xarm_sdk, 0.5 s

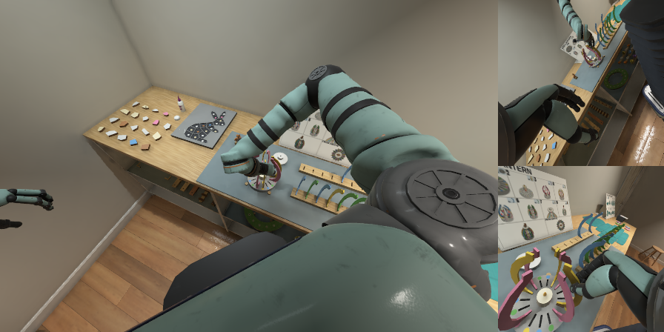R 353 -239 164, 36 -20 -91, -57 -82 -4, 1, tips 12 31 105, 18 43 106, 4 46 105. L 383 367 334, 0 -2 -100, -34 94 -2, 46, tips 12 -10 104, 18 -69 106, 3 -69 106. Base. Head -25 55. Camera 58 -29 709, 52 -24 -82, -42 -91 0
right.set_servo_cartesian([353.4, -238.5, 163.5, -177.4, -24.3, -35.8])
right.set_gripper_position(9)
right.move_thumb(12.2, 31.2, 104.8)
right.move_index(17.6, 43.3, 105.7)
right.move_middle(3.7, 46.0, 105.0)
left.set_servo_cartesian([382.8, 366.8, 334.3, -179.0, -0.2, -160.0])
left.set_gripper_position(486)
left.move_thumb(12.4, -10.1, 104.5)
left.move_index(17.8, -68.7, 105.7)
left.move_middle(2.9, -68.8, 105.5)
base.move(0.0, 0.0, 0.0)
head.move(-25.1, 54.9)

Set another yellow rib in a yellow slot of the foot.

right.set_servo_cartesian([353.2, -238.6, 152.8, -177.4, -24.3, -35.8])
right.set_gripper_position(44)
right.move_thumb(12.1, 29.9, 104.9)
right.move_index(17.6, 45.5, 106.7)
right.move_middle(3.7, 48.6, 105.3)
left.set_servo_cartesian([382.8, 367.0, 334.2, -179.0, -0.2, -160.0])
left.set_gripper_position(488)
left.move_thumb(12.6, -9.6, 104.4)
left.move_index(17.7, -68.9, 105.7)
left.move_middle(3.0, -68.9, 105.5)
